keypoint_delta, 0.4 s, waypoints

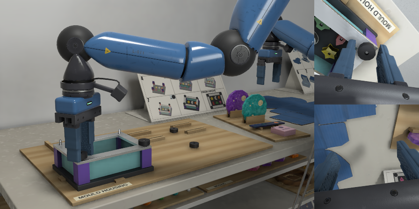R 444 204 1402, 0 100 0, -77 0 -63, 94. L -159 257 707, 0 100 0, -38 0 -93, 36. Base. Camera 345, 0 21 98, 100 -1 0

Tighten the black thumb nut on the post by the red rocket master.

R500500500 L499499500552501505450501496 B500500500
